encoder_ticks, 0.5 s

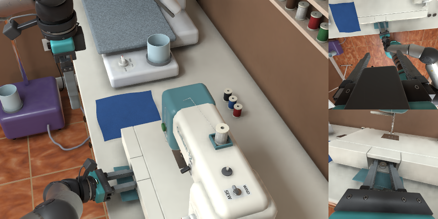R joints 82 -23 -136 76 -165 79 133, 483 189 32, 94 18 -28, 18 -98 0, 31. L joints 133 42 -94 87 -57 115 -128, 358 181 396, 0 0 -100, 0 -100 0, 80. Torso joints 194. Camera 362 -471 935, 21 69 -69, 96 -29 -1
2985,1790,499,2915,174,2943,3556,31,3561,2523,981,3041,1396,3361,593,80,194

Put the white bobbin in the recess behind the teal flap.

3018,1787,526,3112,199,3120,3593,71,3560,2525,981,3045,1396,3359,594,80,195
